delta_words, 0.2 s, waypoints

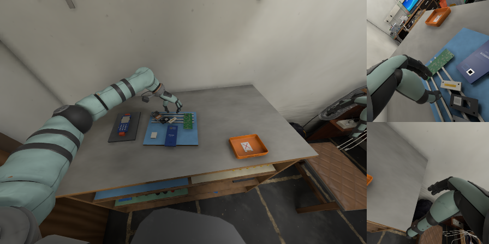R 482 292 247, 0 100 0, 15 0 99, 81, tips 13 -10 103, 18 89 104, 3 90 105. L -65 436 458, 1 100 -3, -100 1 -1, 35, tips 13 -16 104, 18 -63 105, 4 -65 105. Base. Head 8 41. Camera 509, -2 75 66, 100 2 0

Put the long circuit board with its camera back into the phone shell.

R right 0 L right 48 down 2 away 1 tipaway 1 cw 1 open 5t500504500i500497500m500500501 B500500500
